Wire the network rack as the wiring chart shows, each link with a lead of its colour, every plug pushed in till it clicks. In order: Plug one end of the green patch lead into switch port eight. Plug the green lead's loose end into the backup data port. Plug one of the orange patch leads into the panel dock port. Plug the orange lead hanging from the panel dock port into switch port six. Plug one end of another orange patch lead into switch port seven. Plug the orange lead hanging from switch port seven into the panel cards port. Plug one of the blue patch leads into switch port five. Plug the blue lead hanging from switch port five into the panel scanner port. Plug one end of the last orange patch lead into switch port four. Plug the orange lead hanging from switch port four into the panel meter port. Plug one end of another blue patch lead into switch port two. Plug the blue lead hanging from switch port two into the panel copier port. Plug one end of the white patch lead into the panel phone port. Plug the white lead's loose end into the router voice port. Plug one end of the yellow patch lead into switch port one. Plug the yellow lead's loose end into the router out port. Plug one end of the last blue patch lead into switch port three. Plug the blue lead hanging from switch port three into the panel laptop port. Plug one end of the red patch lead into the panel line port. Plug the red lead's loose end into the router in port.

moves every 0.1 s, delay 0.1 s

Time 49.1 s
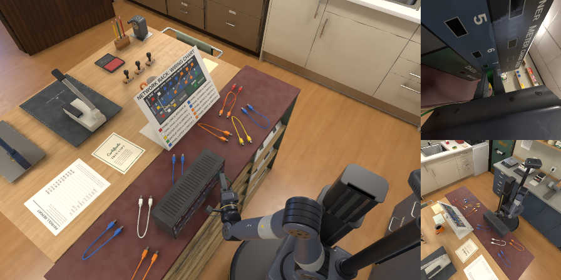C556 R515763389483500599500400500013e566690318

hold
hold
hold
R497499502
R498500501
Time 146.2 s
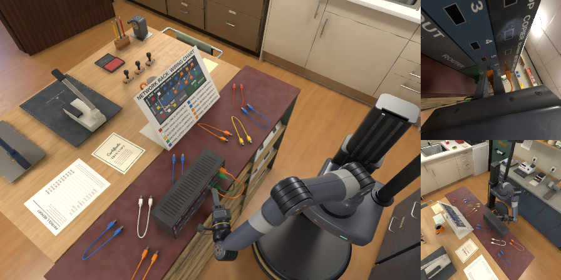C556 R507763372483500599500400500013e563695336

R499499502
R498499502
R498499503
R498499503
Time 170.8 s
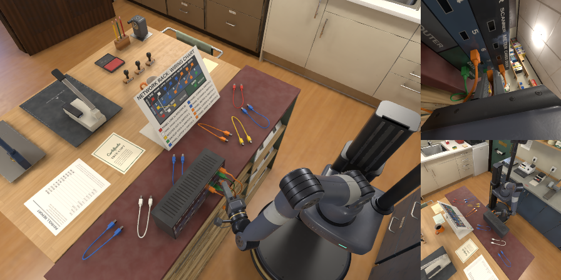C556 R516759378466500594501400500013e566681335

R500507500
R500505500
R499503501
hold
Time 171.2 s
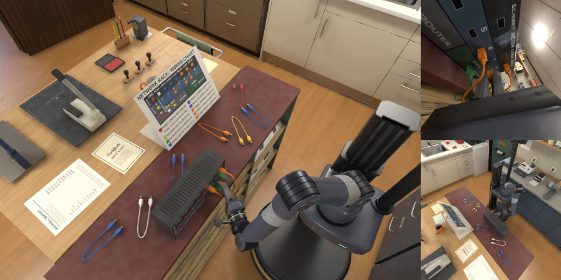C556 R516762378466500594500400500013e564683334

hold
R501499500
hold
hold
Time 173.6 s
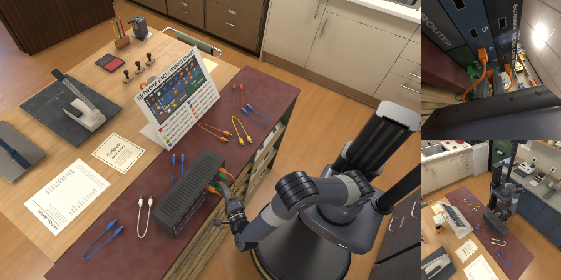C556 R516762378466500594500400500013e564683334

hold
hold
hold
hold
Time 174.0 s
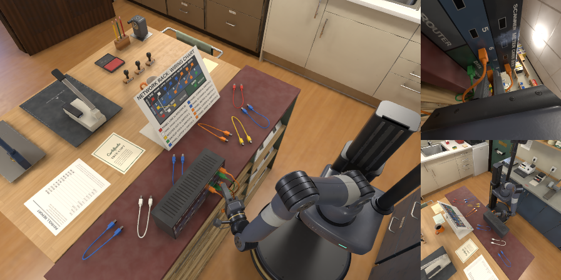C556 R516762378466500594500400500013e564683334

hold
hold
hold
hold
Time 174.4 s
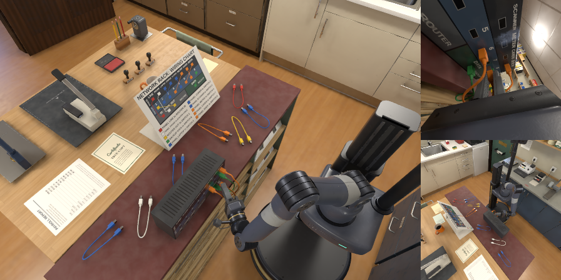C556 R516762378466500594500400500013e564683334

hold
hold
hold
hold
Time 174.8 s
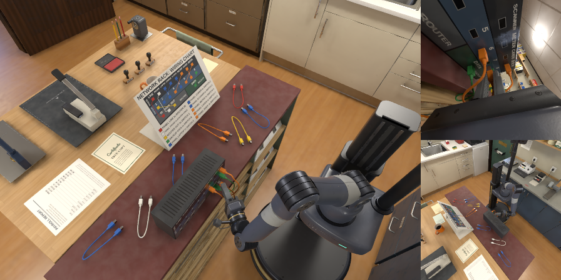C556 R516762378466500594500400500013e564683334

hold
hold
hold
hold
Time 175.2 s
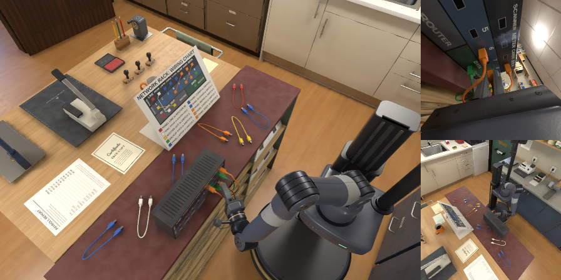C556 R516762378466500594500400500013e564683334

hold
hold
hold
hold
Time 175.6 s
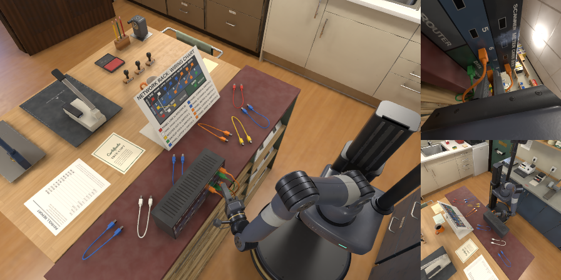C556 R516762378466500594500400500013e564683334

hold
hold
hold
hold
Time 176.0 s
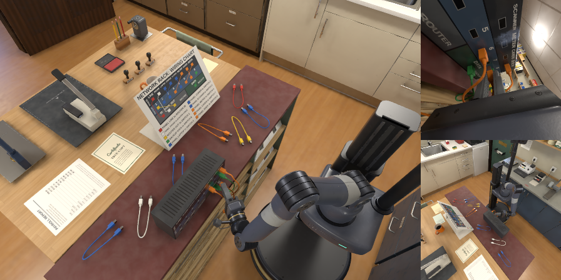C556 R516762378466500594500400500013e564683334

hold
hold
hold
hold
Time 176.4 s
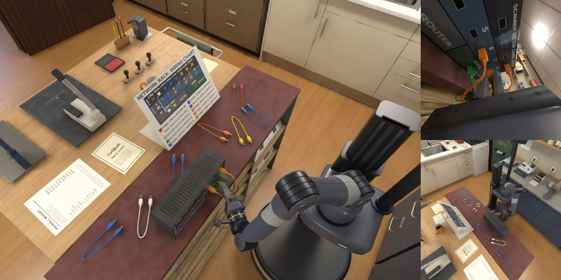C556 R516762378466500594500400500013e564683334

hold
hold
hold
hold
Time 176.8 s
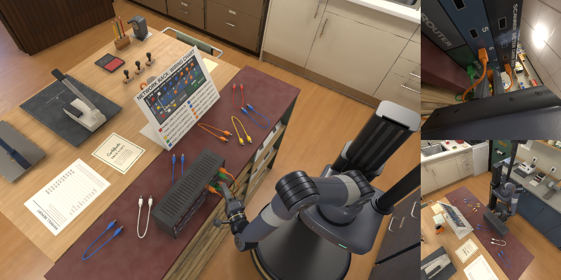C556 R516762378466500594500400500013e564683334

hold
hold
hold
hold
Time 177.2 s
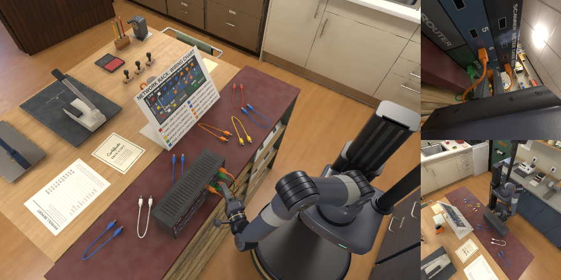C556 R516762378466500594500400500013e564683334

hold
hold
hold
hold
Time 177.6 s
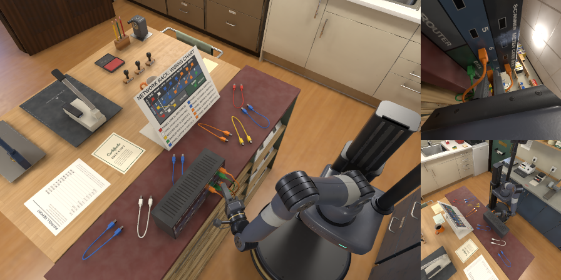C556 R516762378466500594500400500013e564683334

hold
hold
hold
hold
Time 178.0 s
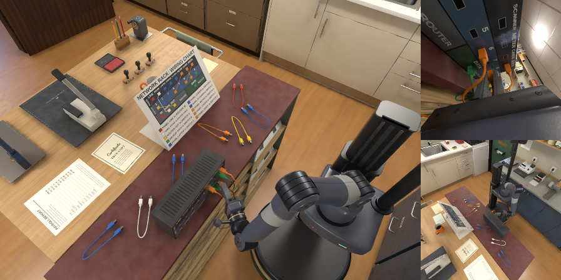C556 R516762378466500594500400500013e564683334

hold
hold
hold
hold
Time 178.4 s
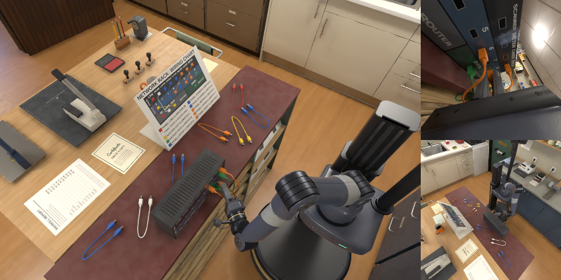C556 R516762378466500594500400500013e564683334

hold
hold
hold
hold
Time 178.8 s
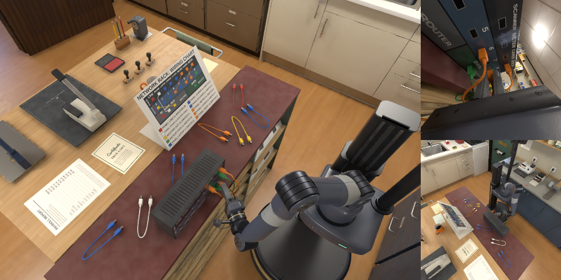C556 R516762378466500594500400500013e564683334

hold
hold
hold
hold
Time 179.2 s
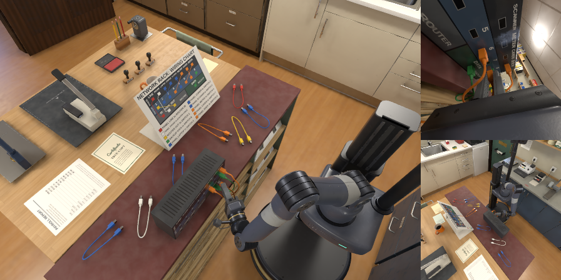C556 R516762378466500594500400500013e564683334

hold
hold
hold
hold
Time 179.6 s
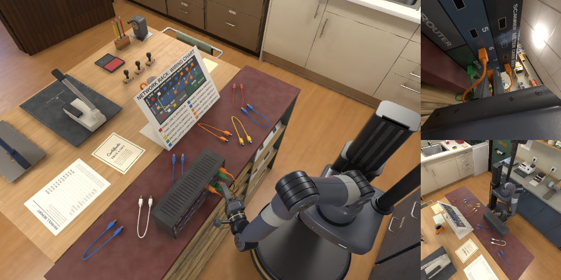C556 R516762378466500594500400500013e564683334

hold
hold
hold
R499499501
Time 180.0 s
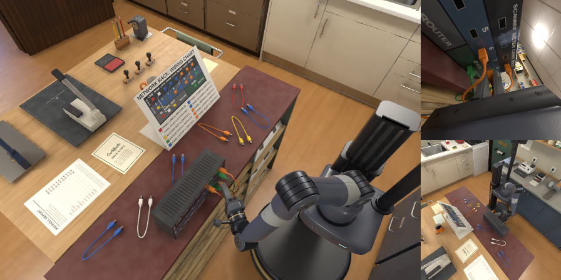C556 R516762378466500594500400500013e564683334

R497499501
R496499501
R496499502
R497499502
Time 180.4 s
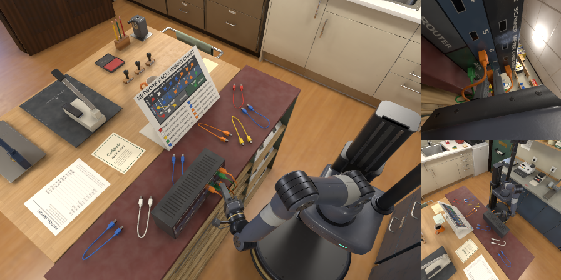C556 R515762379466500594500400500013e564684335

R497500502
hold
R499499501
R498499502
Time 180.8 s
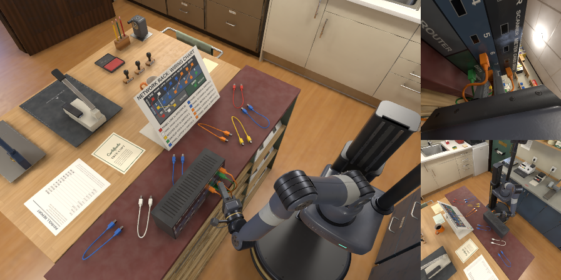C556 R513762379466500594500400500013e563684335

R498499502
R498499501
R499499501
R498499502
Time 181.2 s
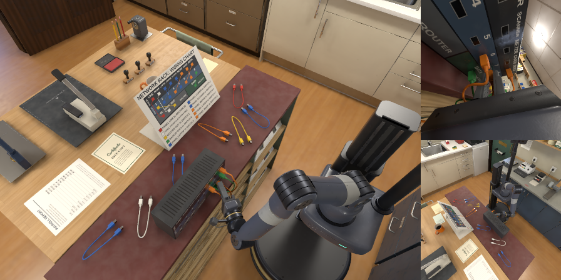C556 R513762380466500594500400500013e563684336

R498499502
R497499503
R497499504500500500500
R497499504
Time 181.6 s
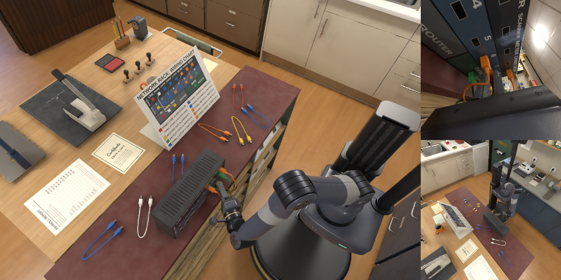C556 R512763380466500594500400500013e563685336

R498499503
R497499503
R496499503
hold
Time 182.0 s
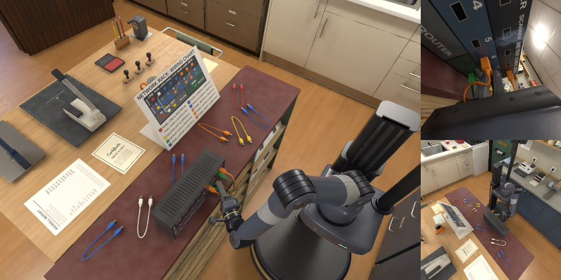C556 R511763380466500594500400500013e562685336

R496499504
hold
R495500505
R495500505
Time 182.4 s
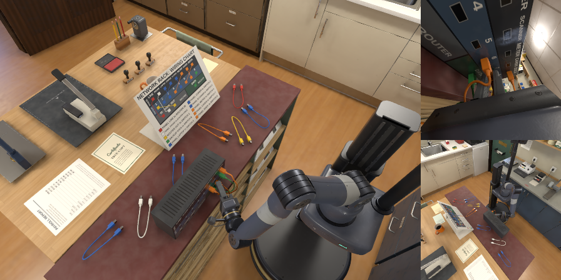C556 R511763380466500594500400500013e562685337

R495499505
R495499505
hold
hold
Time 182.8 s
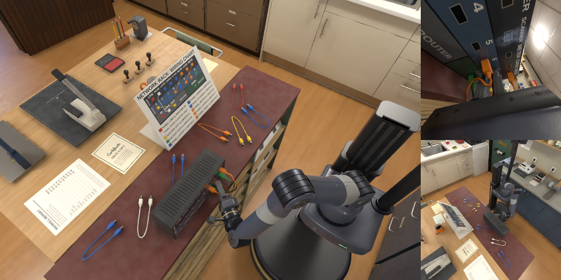C556 R510763381466500594500400500013e562685337

R498500503
R500500502
R501500501
R502500500
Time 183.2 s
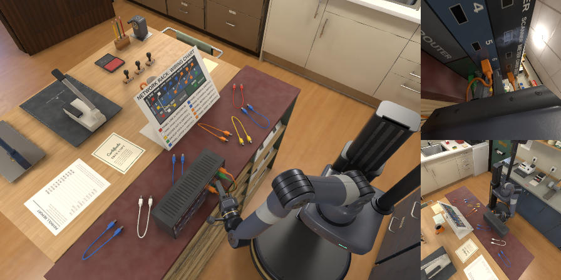C556 R510763381466500594500400500013e562685337

hold
hold
hold
hold
